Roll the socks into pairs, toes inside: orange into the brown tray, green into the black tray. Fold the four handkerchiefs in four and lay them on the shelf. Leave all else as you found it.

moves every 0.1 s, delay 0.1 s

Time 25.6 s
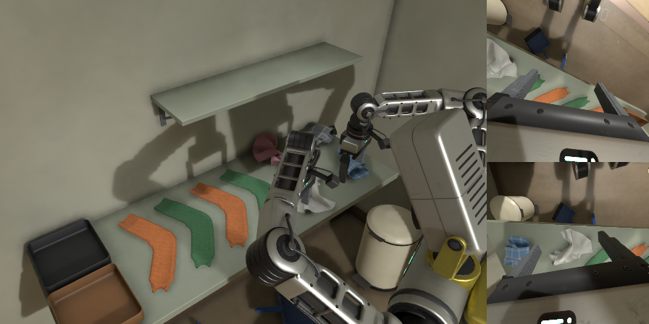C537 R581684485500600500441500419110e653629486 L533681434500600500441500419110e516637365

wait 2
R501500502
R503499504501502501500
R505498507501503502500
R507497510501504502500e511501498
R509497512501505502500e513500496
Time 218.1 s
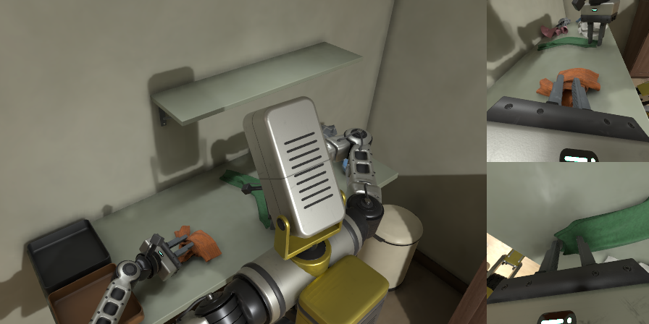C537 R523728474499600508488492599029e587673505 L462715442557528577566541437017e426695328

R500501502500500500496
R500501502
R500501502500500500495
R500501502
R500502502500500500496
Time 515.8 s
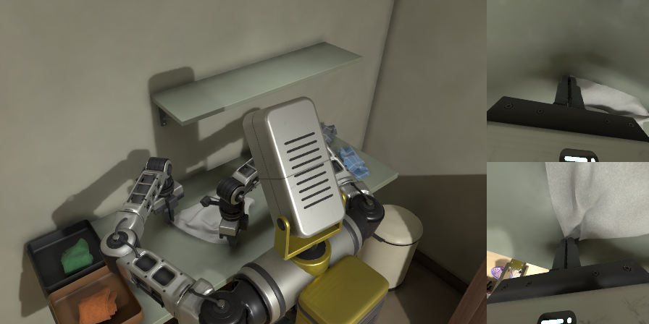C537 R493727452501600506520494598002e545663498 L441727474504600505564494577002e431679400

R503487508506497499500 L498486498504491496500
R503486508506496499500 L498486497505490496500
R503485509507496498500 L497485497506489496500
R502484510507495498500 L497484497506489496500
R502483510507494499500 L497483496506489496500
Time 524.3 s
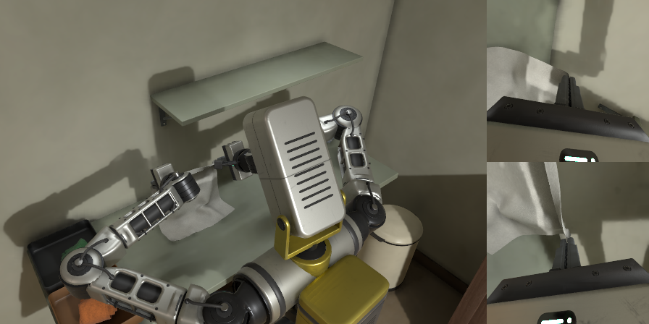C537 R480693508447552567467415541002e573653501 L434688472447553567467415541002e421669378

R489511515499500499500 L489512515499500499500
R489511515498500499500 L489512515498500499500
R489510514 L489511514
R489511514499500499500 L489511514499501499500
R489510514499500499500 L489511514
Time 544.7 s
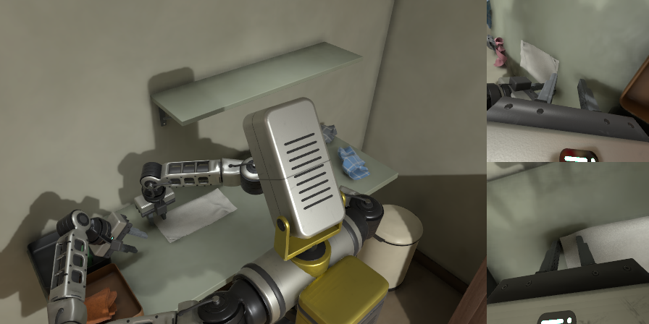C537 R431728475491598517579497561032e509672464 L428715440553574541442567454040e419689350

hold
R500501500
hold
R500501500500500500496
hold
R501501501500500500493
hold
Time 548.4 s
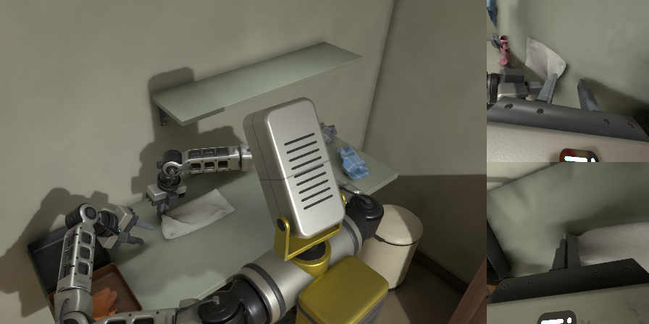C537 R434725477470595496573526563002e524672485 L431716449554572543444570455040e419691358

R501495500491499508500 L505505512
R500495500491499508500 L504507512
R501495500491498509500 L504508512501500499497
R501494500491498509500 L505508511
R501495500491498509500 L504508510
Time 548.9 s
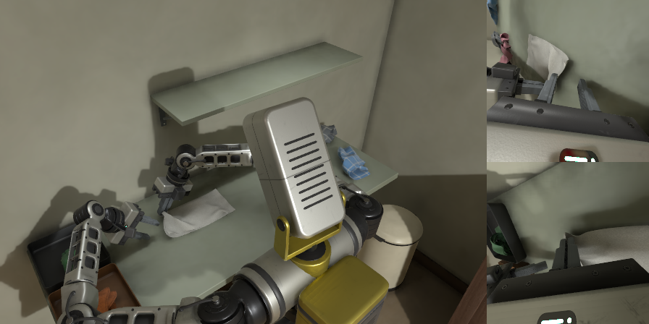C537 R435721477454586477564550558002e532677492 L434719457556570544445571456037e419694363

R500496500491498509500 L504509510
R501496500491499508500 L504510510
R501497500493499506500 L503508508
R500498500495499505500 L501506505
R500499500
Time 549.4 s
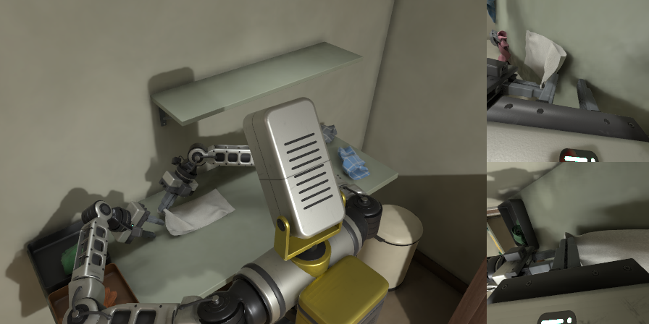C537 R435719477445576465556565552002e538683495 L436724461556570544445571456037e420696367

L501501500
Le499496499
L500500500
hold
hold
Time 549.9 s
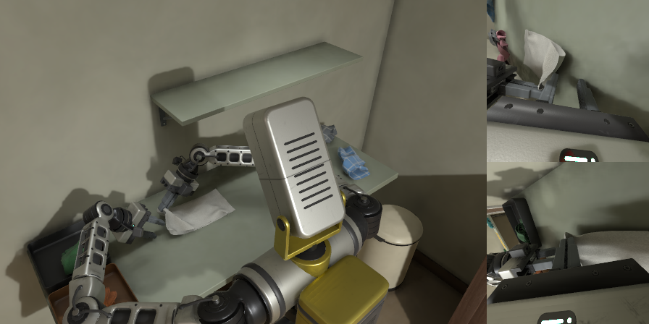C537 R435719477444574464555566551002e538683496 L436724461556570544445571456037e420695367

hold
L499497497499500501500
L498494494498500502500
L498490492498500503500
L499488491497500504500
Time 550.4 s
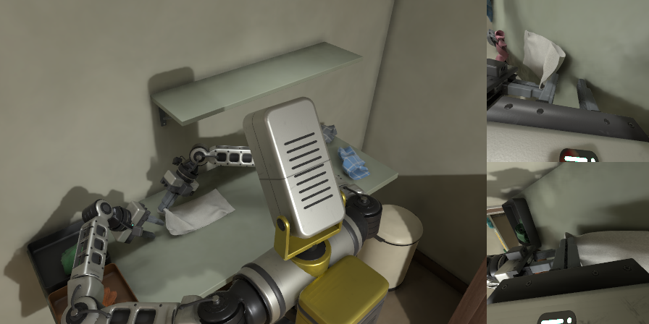C537 R435719477444574464555566551002e538683495 L435721459553574542442568454037e419693366

L502488491497500504500
L506489492497500504500
L510490494496500505500
L512491496496500505500
L512494499497500504500
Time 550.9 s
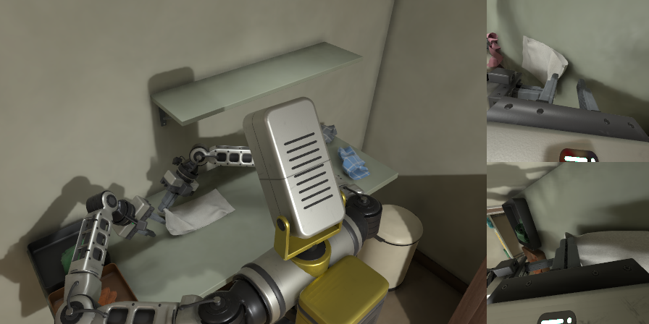C537 R435719477444574464555566551002e538683495 L440715455546581537437559450037e418688365

L509499502498500503500
L508504504
L508508505
L507513506
L507516506
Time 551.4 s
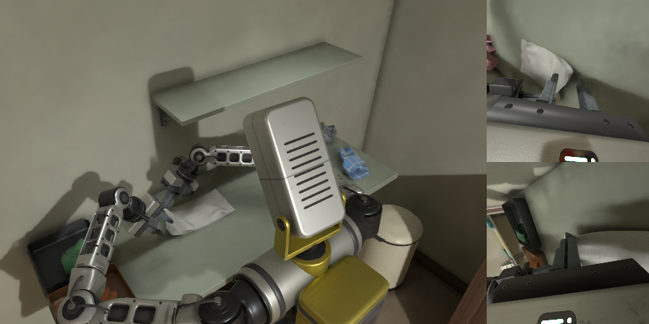C537 R435719477444574464555566551002e538683495 L444719458545582536436557449037e419689367

L506516505
L504513503
L502507502
hold
hold
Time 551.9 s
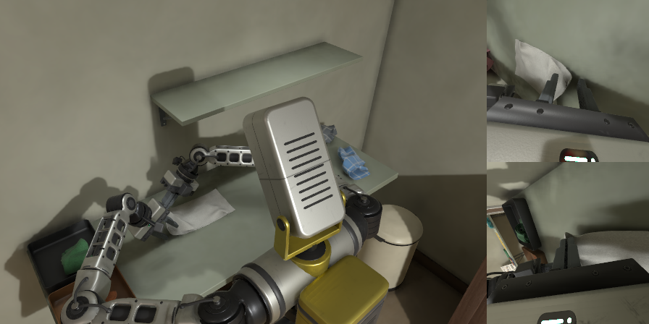C537 R435719477444574464555566551002e538683495 L446724459545582536436557449037e419691368

L500500500499500500487
hold
hold
hold
L500500500500500500488
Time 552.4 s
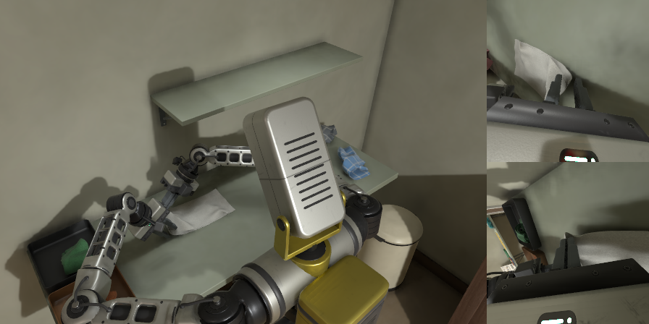C537 R435719477444574464555566551002e538683495 L446724459545582535436557449012e419691369

hold
L500500500500500500494
L500500500500500500494
L500500500500500500495
hold
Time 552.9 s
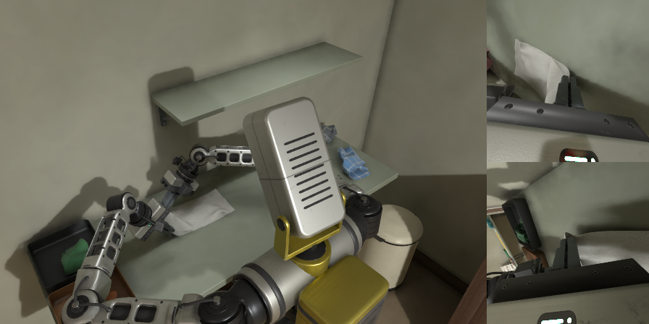C537 R435719477444574464555566551002e538683495 L446724459545582535436557449002e419691369

hold
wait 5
R502495502499500501500 L504492501501501502500
R504490503 L508484502501501504500
R506488505499500500500 L510481503500500506500
R507489506498500500500 L511482504500500506500
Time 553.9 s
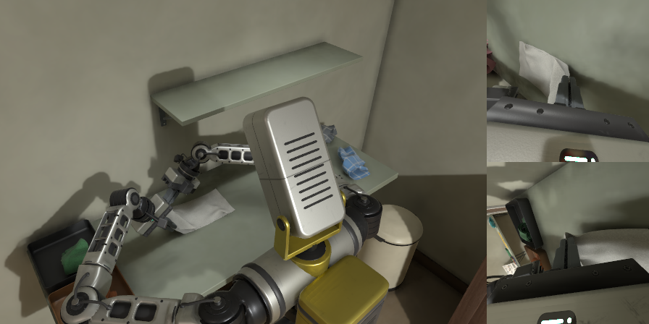C537 R437716478443573463554567550002e540682496 L449718460540584536432554449002e419688371

R508490508 L512483506500500507500e500484510
R510489508499500500500 L513484507499500508500
R512488509 L514484508499499508500
R513488510499500499500 L516485510499499509500
R514489511 L518488511498499510500
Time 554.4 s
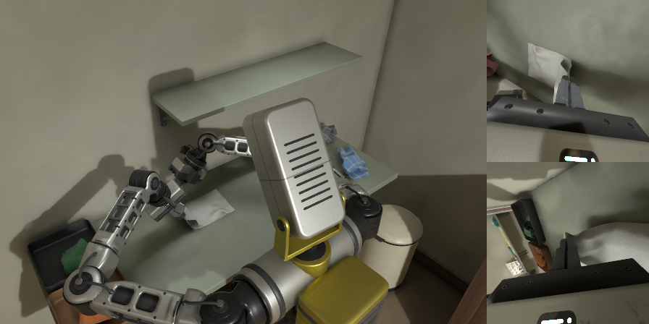C537 R443709483443573461555568548002e545680499 L456710465527590535426542448002e420680379

R516490513 L518490512498499510500
R516493513 L518492512498499510500
R516495513 L517495512497498509500
R516497512 L516497512497498509500
R517499512 L517499512497499509500
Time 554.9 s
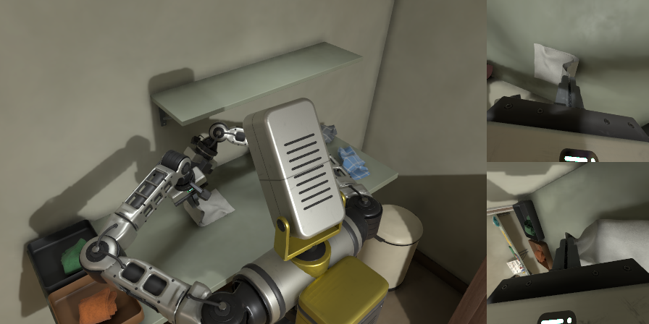C537 R452706490444573461555568548002e553679502 L466706472509595530421525444002e427672394

R517502513499500499500 L517501512497498509500
R517504514 L517503512497498509500
R516506513499500499500 L517505512497498508500
R516508513 L517507512497498508500
R516511513499500499500 L516510511496498508500
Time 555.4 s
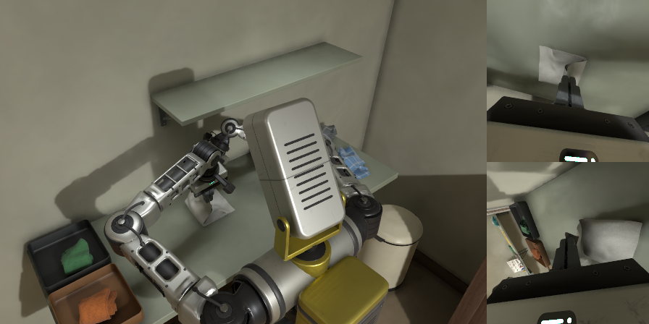C537 R462709498445573460556568547002e561681504 L476709479490597523421506440002e438667408

R516513513498500498500 L516512511496498507500
R515514512499500497500 L515514511496498506500
R514516512 L514516510497499506500
R512518510500500499500 L512517508497499506500e520501515
R511518509 L510518507496498505500e520502514
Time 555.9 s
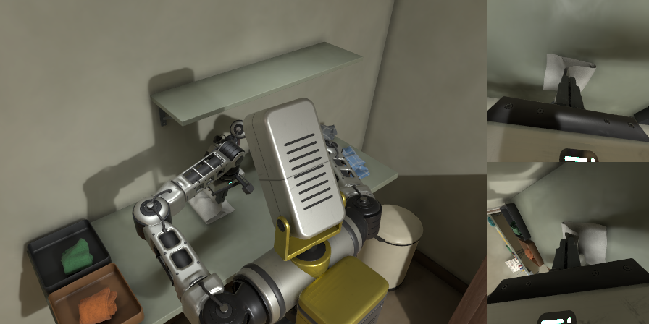C537 R470717504447574458558567546002e566684505 L483717485477596516423492437002e450667419

R509519508 L509518506496499504500
R507518507 L508518505497499503500
R504511504 L505512503
hold
hold
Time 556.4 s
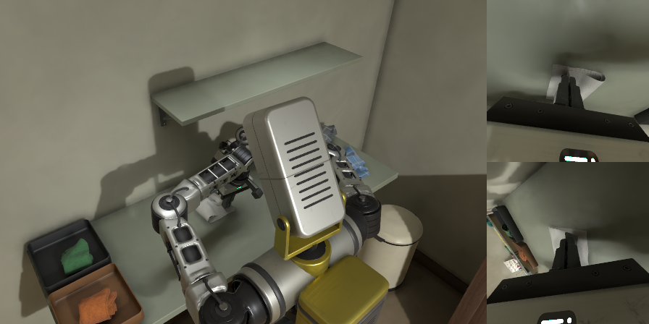C537 R472723506447574458558567546002e569687505 L486723487473596512424487436002e456670423

hold
R495488498501501499500 L495490495502501500500
R491476495501501498500 L491480491505501499500
R489474492501501498500 L488478490507502497500
R488479492502501498500 L487482490508502497500
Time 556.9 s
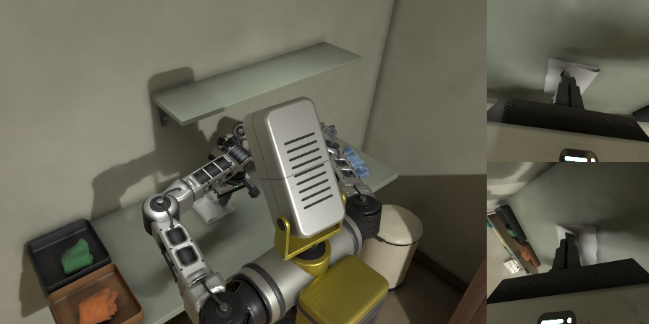C537 R469715504449576459560565546002e566683505 L482716484476595519423493437002e449667418

R485483490502500498500 L486484488508503497500
R483486488502500498500 L485486487508503496500
R481489487502500498500 L483487487509503495500e471497471
R480491486502500498500 L483489486509504494500
R480492486502501498500 L483491486508505494500
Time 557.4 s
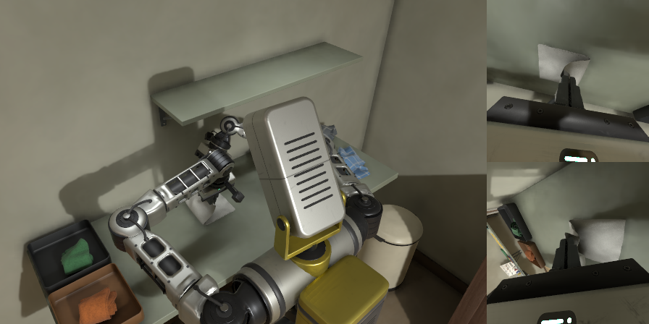C537 R460708497452579462562561549002e556678503 L473709477485592537419510442002e434666403

R480496487503501497500 L483495486508504494500
R481500487504501495500 L484499487507504493500
R482504488506501493500 L485502487506504493500
R483508489508500490500 L486504488506504493500
R483510489510500488500 L486506488506504493500
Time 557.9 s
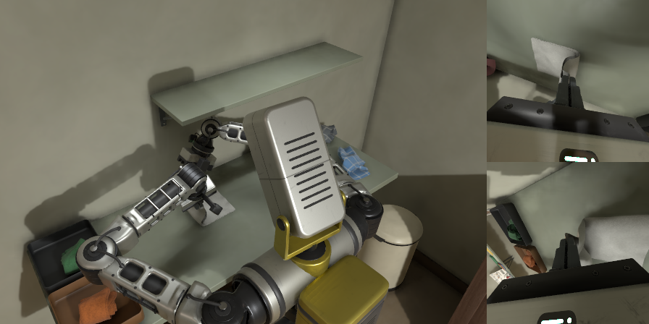C537 R451709489462587469568549554002e542673498 L464708470499587550417527451002e423673385

R483511489511501487500 L486508488506505493500
R484512490511501487500 L486508488506505493500
R484512490511501487500 L486510488506505492500
R485512491511500487500 L485511488506505492500
R485512491511500487500 L485513488505505491500
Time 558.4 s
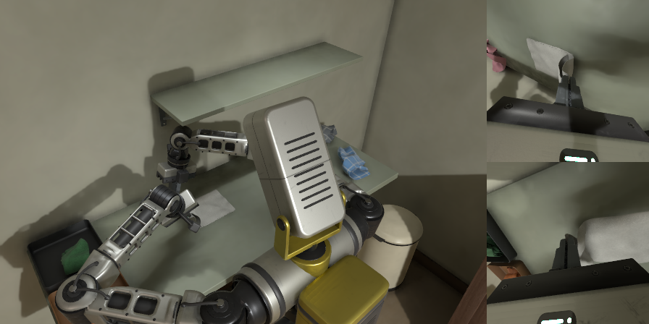C537 R442715483485598487577520561002e522668482 L456714464515579559418544462002e418682367

R486512492511501488500 L486514489505505491500
R492508495507501493500 L491509493503503494500
R498503498503500498500
R500500502
R499500501
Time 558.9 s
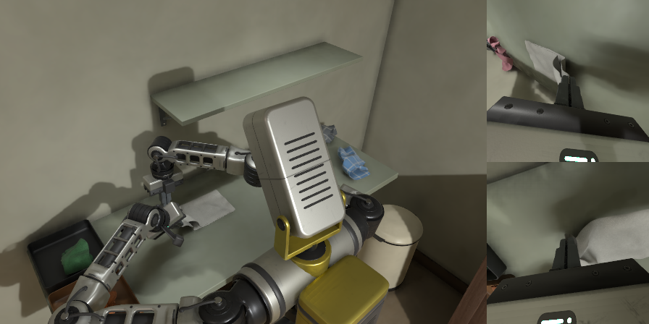C537 R439718480496600496579505562002e511669468 L452717461524575561421552468002e418686359

hold
hold
R505496506497500505500 L507492505497498503500
R510491510493500509500 L514485511493496507500e501481532
R514489513492501511500 L518484514491495508500
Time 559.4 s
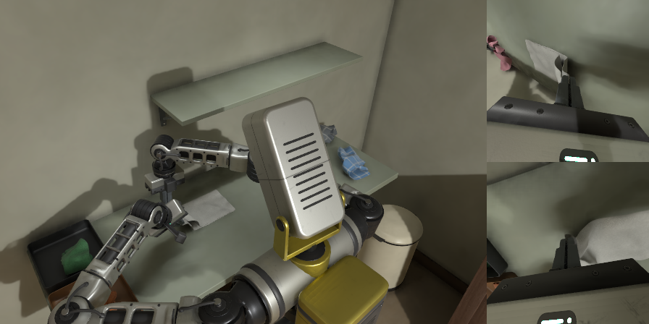C537 R441716482490599491578513562002e517668477 L455714463519579558420546463002e418683365

R514492512492501512500 L518486513490495508500
R514494513491500512500 L519488513490495508500
R515496515491500512500 L521489514490495508500
R515497513491500512500 L521492514489495508500
R516498513491501512500 L521495515489496508500
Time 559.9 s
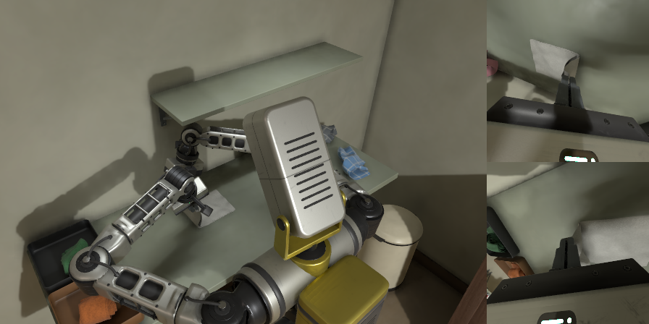C537 R449713488469592475572540557002e537672494 L465708471502590543419526448002e424671389

R516499514492501512500 L520498514491496508500
R516502513493500511500 L519502512492496507500
R515504512493500509500 L518504512492497507500
R515506513493500509500 L517507512492497506500
R515507513494500509500 L517509512492497506500
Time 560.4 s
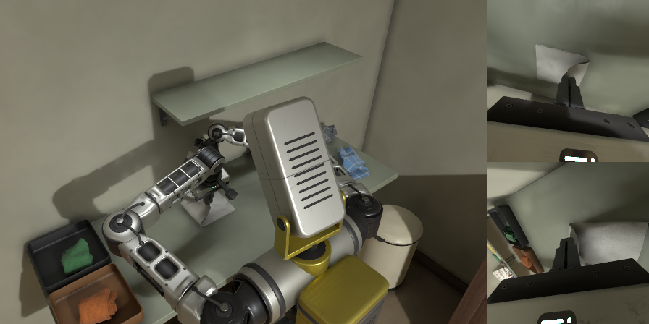C537 R457714495453580463563560549002e553680502 L475710478487595527420506440002e437666407

R515509512494500508500 L517511511492497507500
R515511511494500508500 L516514510492498507500e530498525
R513512511495501507500 L515515509493498506500e528499521
R508507507497501504500 L510510505495498504500
R502501502
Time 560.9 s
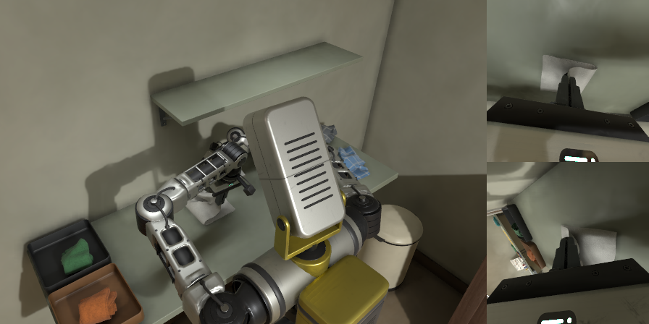C537 R464719501444570456555572543002e564688504 L482716483475596513424489436002e451665419

L501501500500500500500
L501500500
hold
R501500501 L502501500499500500500
R504501503500499501500 L506506504497499502500
R508503506 L511511507495498504500
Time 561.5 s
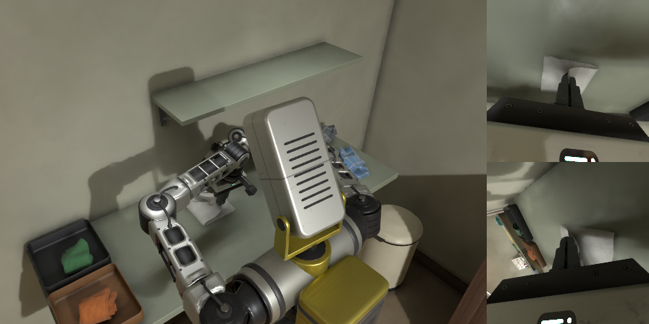C537 R464719501444570456555572543002e564688504 L482717484475596513424489436002e453666420

R510504507499500502500e508500502 L512513507494498505500
R509503507 L510513506494499506500
R509503508 L509513506495499505500
R510505507499500501500 L509513505495498504500
R510505507 L507512504495498504500
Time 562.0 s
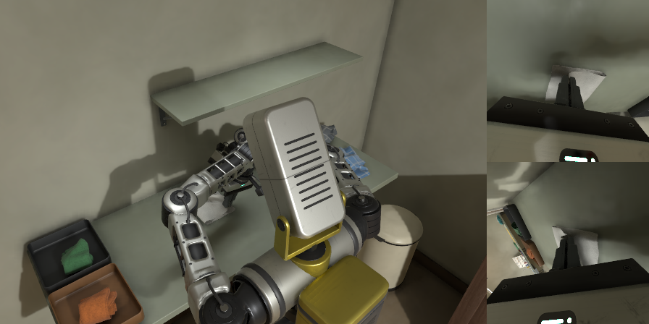C537 R470722505443568455553573542002e569689504 L487723487467594503427476436002e466669427

R509505507499500501500 L506510503496499504500
R507505506 L504507502
R507504506500500501500 L503504501498500501500
R506503506 L502503500
R505504505 L502503500499500501500
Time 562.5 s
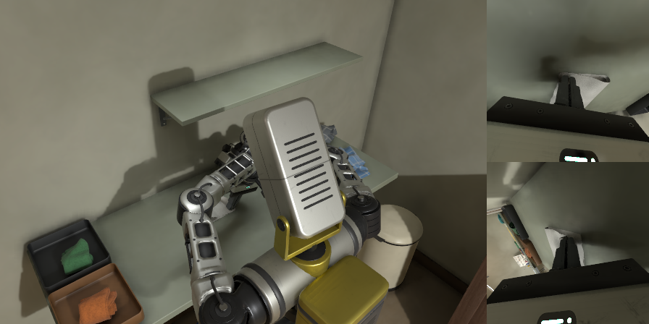C537 R474725508442567454552574542002e572691504 L489727489462592497430469436002e472671429

R503502503
hold
hold
hold
R500498501500500500506 L502500500500500498510
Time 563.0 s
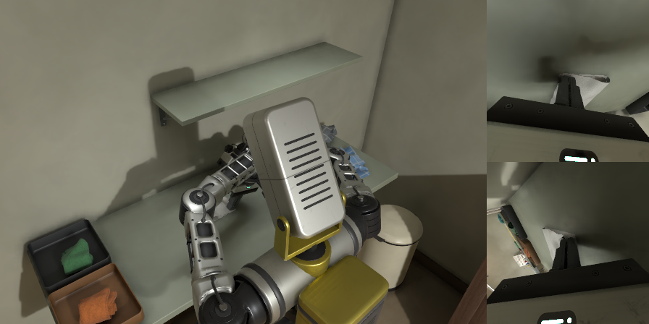C537 R475726509442567454552574542002e573691504 L489727489461592497430468436002e472671430

R499497500500500500514 L503500501502500496516
R499496499 L503499502503501495500
R499498499500500500504 L504499503503501495504
R499497499 L503499502503501497500
R501498500 L502500501502501497500
